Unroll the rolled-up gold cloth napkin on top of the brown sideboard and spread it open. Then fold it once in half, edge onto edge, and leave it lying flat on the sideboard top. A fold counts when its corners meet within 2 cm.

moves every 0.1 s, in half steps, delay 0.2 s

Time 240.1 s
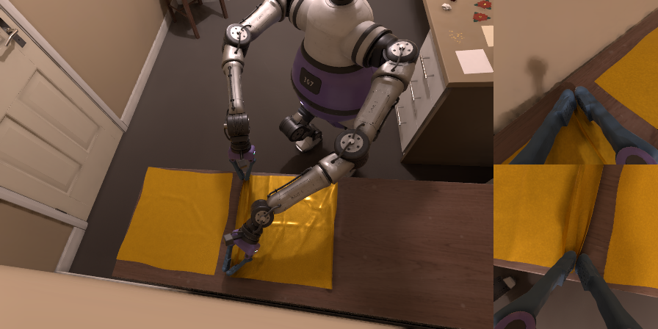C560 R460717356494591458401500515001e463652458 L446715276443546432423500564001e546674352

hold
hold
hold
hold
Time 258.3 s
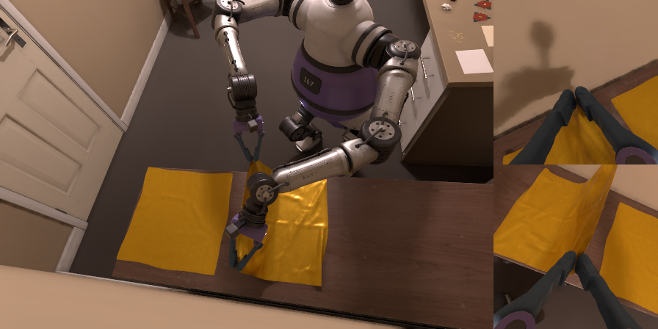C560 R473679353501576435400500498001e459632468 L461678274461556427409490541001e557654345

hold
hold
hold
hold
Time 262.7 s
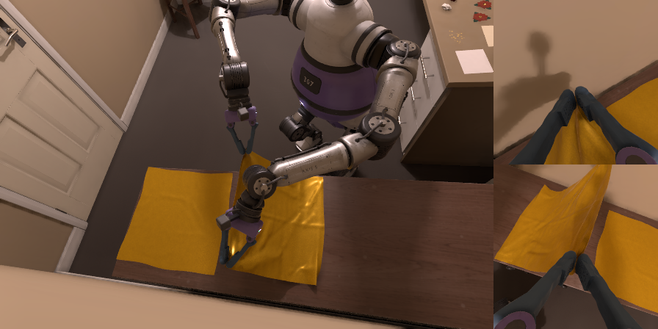C560 R469664353501571430400504503001e458627472 L456663275453549426414494550001e555648347

R482430502493504495500e503482508 L482428502487510505500
R482430502493504495500 L482430504486510503500
R486434502494504497500 L484432504486510503500
R488438501492504497500 L486436502487510505500
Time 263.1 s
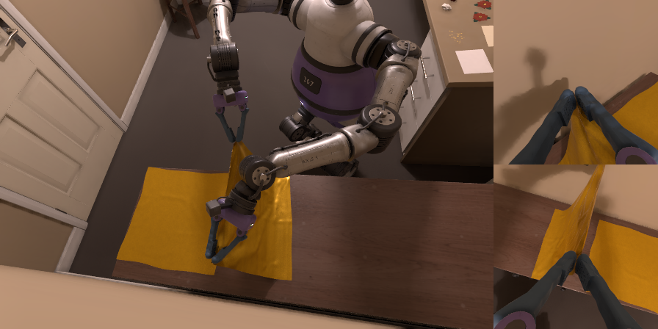C560 R464648354501568426401508506001e459623473 L452647275446539426419496558001e553642349

R490444501492502497500 L488442501488510505500
R488450501494502497500 L490452503490508503500
R492464501496504496500e508486503 L494464503492504503500
R498476500496504496500 L496474500494500505500
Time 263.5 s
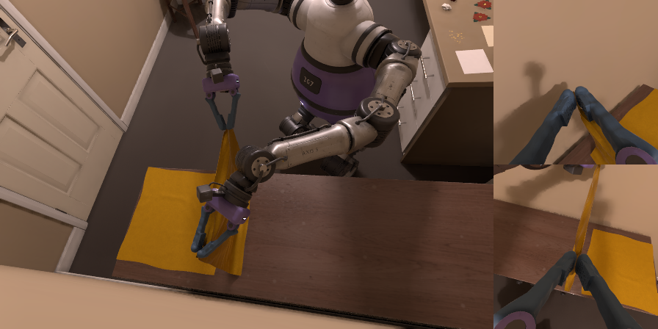C560 R461635354501564423401512508001e460621474 L449633276439531427423500564001e551639350

R498486500 L498486500
hold
hold
hold
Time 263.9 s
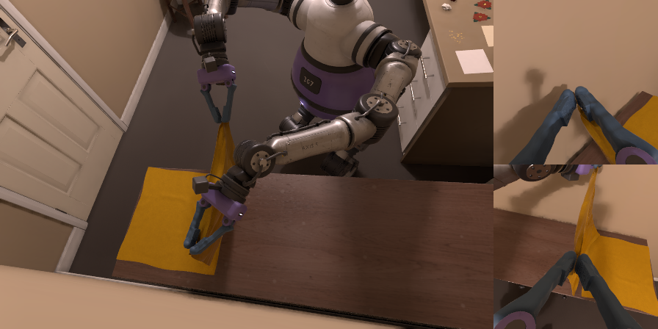C560 R461630354501562421401514510001e461619474 L448628276438527426424500564001e551638351

hold
hold
hold
hold
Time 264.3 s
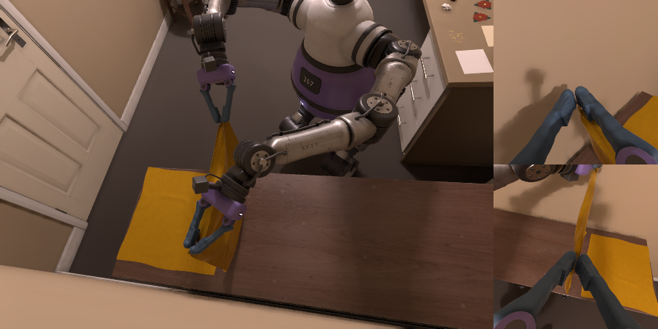C560 R461630354501562421401514510001e461619474 L448628276438527426424500564001e551638351

hold
hold
hold
hold
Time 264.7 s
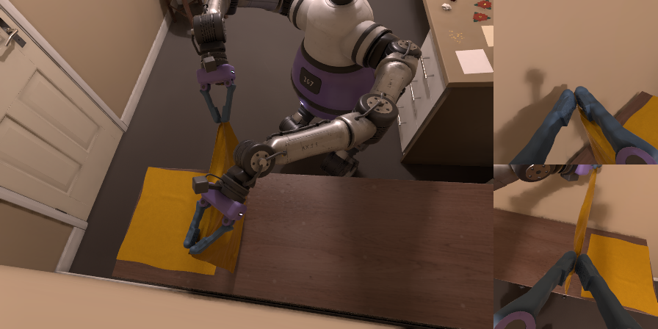C560 R461630354501562421401514510001e461619474 L448628276438527426424500564001e551638351

hold
hold
hold
hold
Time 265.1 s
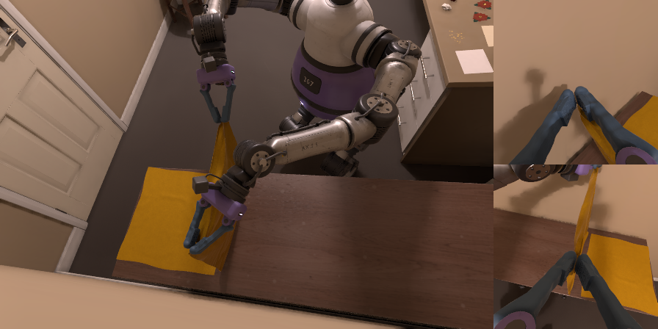C560 R461630354501562421401514510001e461619474 L448628276438527426424500564001e551638351

hold
hold
hold
hold
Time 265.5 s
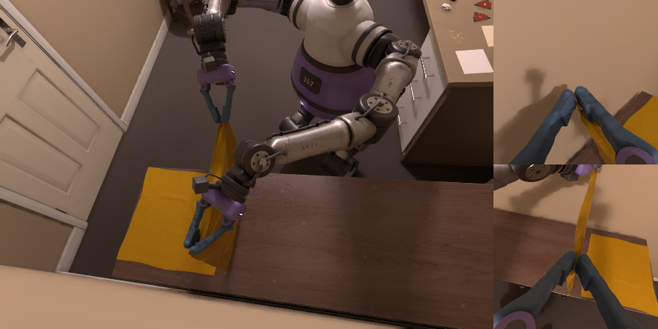C560 R461630354501562421401514510001e461619474 L448628276438527426424500564001e551638351

hold
hold
hold
hold
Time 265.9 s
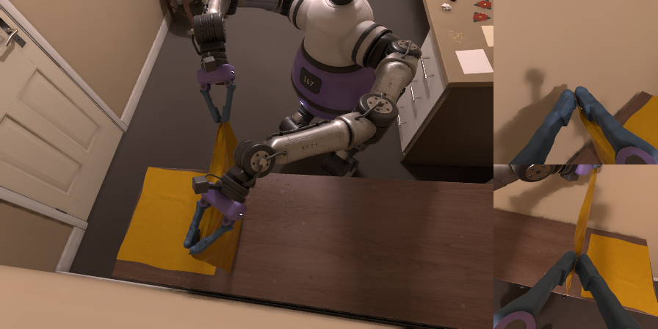C560 R461630354501562421401514510001e461619474 L448628276438527426423500564001e551638351

hold
hold
hold
hold
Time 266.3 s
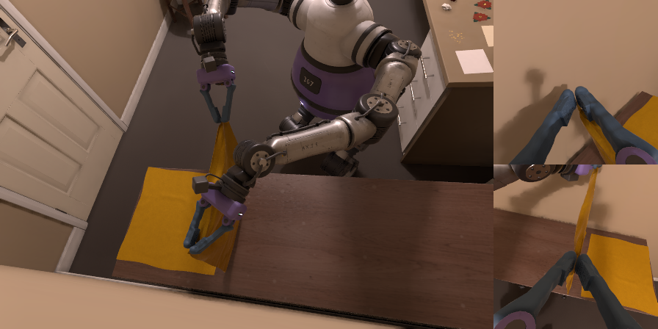C560 R461630354501562421401514510001e461619474 L448628276438527426424500564001e551638351

hold
hold
hold
hold
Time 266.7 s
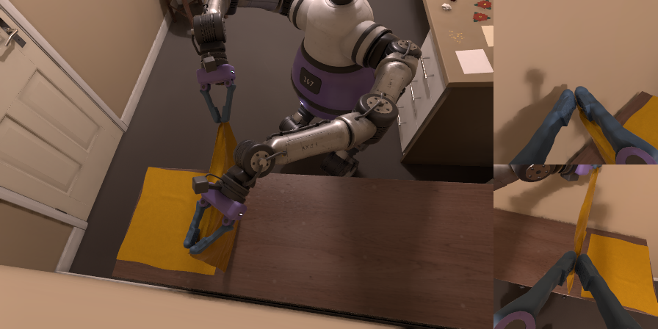C560 R461630354501562421401514510001e461619474 L448628276438527426424500564001e551638351

hold
hold
hold
hold
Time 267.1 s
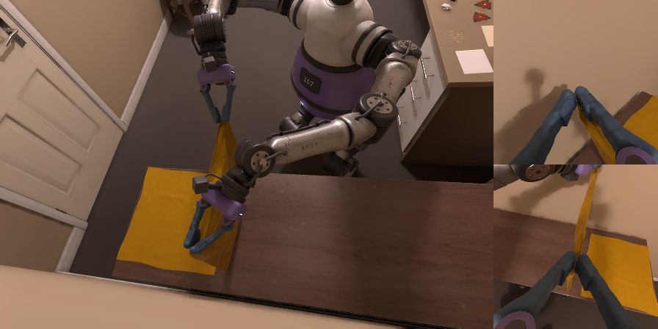C560 R461630354501562421401514510001e461619474 L448628276438527426423500564001e551638351

hold
hold
hold
hold
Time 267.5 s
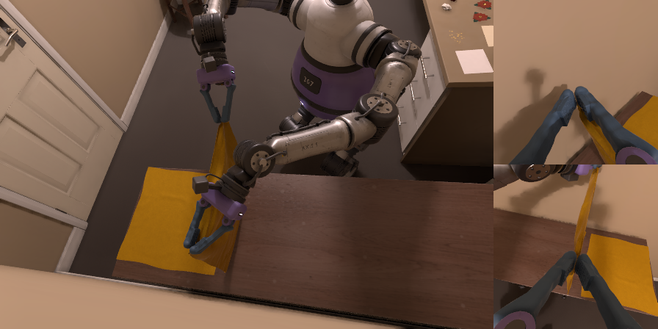C560 R461630354501562421401514510001e461619474 L448628276438527426424500564001e551638351

hold
hold
hold
hold
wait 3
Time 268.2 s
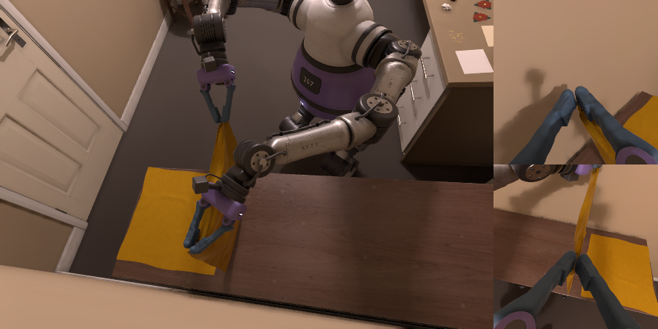C560 R461630354501562421401514510001e461619474 L448628276438527426424500564002e551638351

hold
hold
hold
hold
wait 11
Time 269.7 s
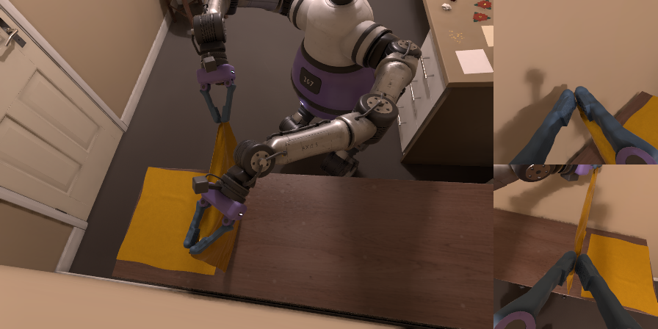C560 R461630354501562421401514510001e461619474 L448628276438527426424500564002e551638351

hold
L498500500
hold
hold
hold
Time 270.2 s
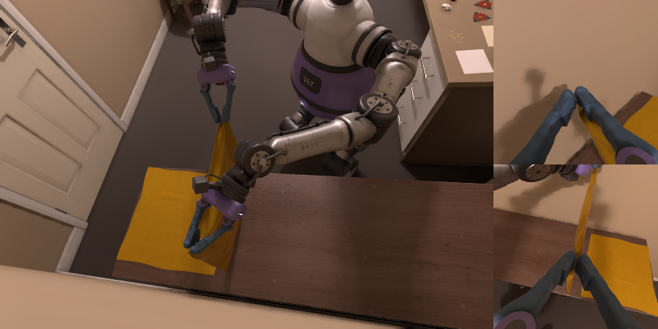C560 R461630354501562421401514510001e461619474 L448628276438527426424500564002e551638351

hold
hold
hold
hold
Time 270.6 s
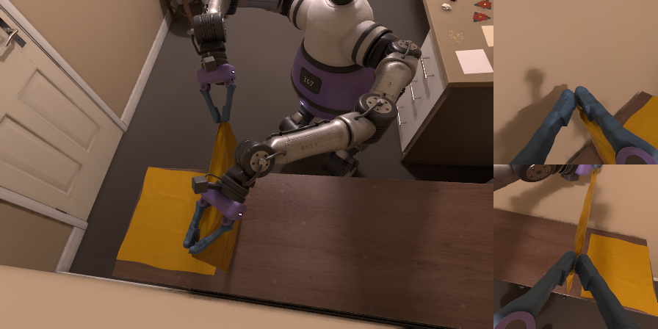C560 R461630354501562421401514510001e461619474 L448628276438527426424500564002e551638351

L500500500
hold
hold
hold
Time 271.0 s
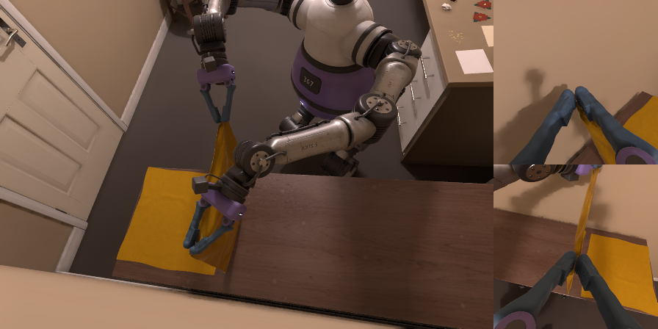C560 R461630354501562421401514510001e461619474 L448628276438527426424500564002e551638351

hold
hold
hold
hold
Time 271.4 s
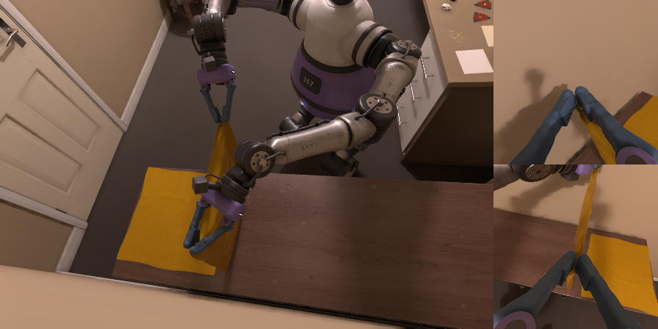C560 R461630354501562421401514510001e461619474 L448628276438527426424500565002e551638351

hold
hold
hold
hold
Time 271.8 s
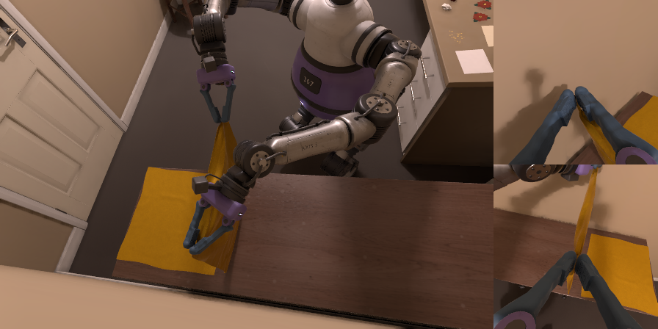C560 R461630354501562421401514510001e461619474 L448628276438527426424500564002e551638351

hold
hold
hold
hold
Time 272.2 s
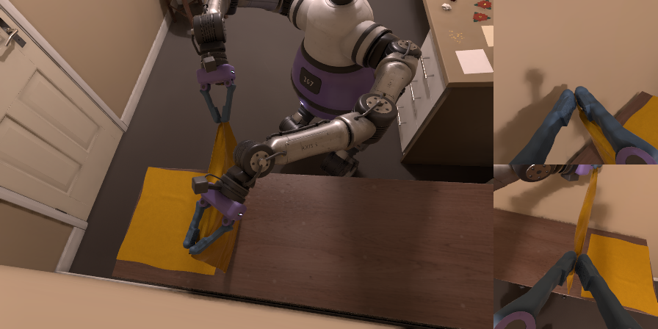C560 R461630354501562421401514510001e461619474 L448628276438527426424500564002e551638351

hold
hold
hold
hold
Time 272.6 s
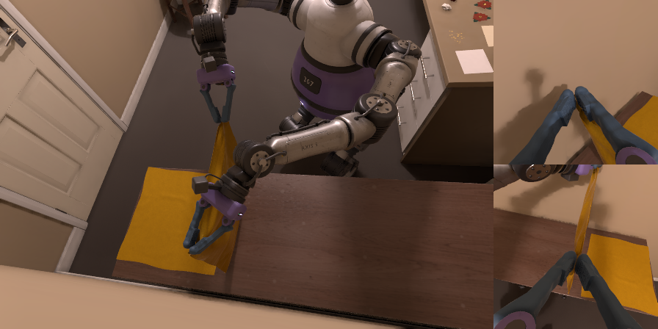C560 R461630354501562421401514510001e461619474 L448628276438527426424500564001e551638351

hold
hold
hold
hold
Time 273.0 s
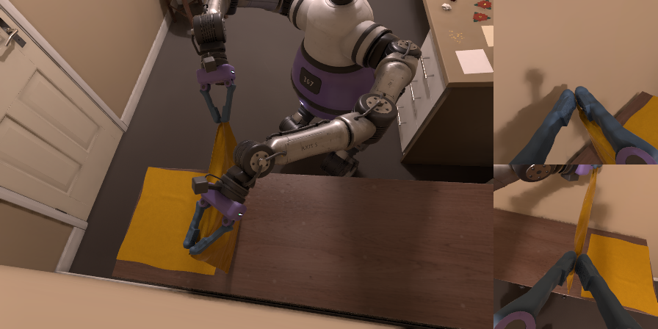C560 R461630354501562421401514510001e461619474 L448628276438527426423500564002e551638351

hold
hold
hold
hold
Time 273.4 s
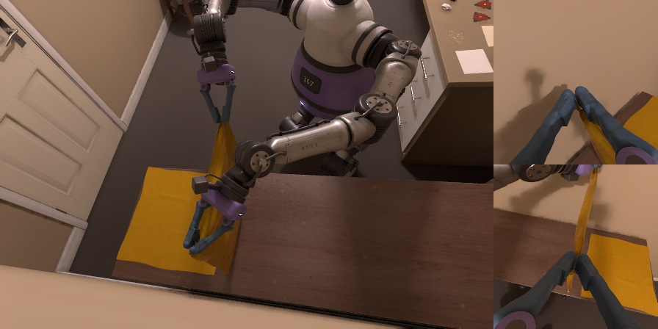C560 R461630354501562421401514510001e461619474 L448628276438527426424500564001e551638351

hold
hold
hold
hold
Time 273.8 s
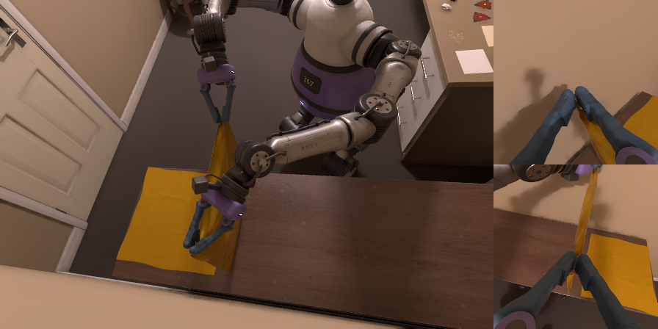C560 R461630354501562421401514510001e461619474 L448628276438527426424500564001e551638351

hold
hold
hold
hold
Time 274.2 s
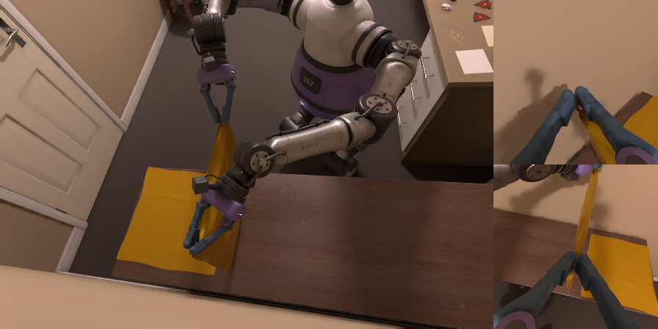C560 R461630354501562421401514510001e461619474 L448628276438527426423500564001e551638351

hold
hold
hold
hold
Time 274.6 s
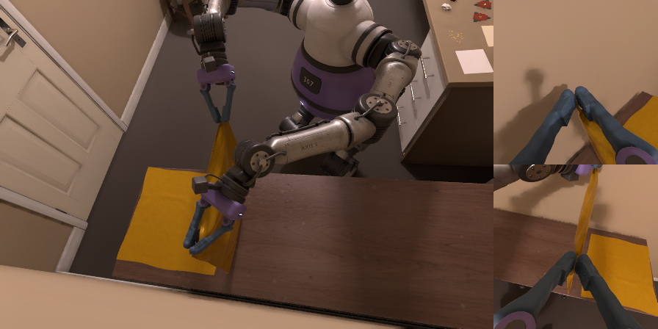C560 R461630354501562421401514510001e461619474 L448628276438527426424500564001e551638351

hold
hold
hold
hold
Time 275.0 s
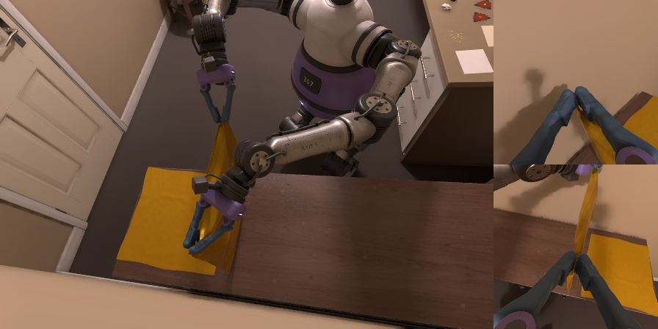C560 R461630354501562421401514510001e461619474 L448628276438527426424500564001e551638351

hold
hold
hold
hold
